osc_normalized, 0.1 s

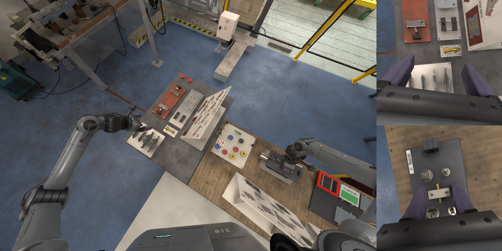R 218 -640 85, -27 -36 -89, -81 59 0, 49. L 524 229 249, 37 -41 -84, -77 -64 -3, 94. Camera 216 -4 931, 36 -3 -93, -8 -100 0

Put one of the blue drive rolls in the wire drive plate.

[0.049, 0.068, 0.079, 0.027, -0.012, 0.070, -0.13, 0.000, 0.000, 0.000, 0.000, 0.000, 0.000, -1.00]
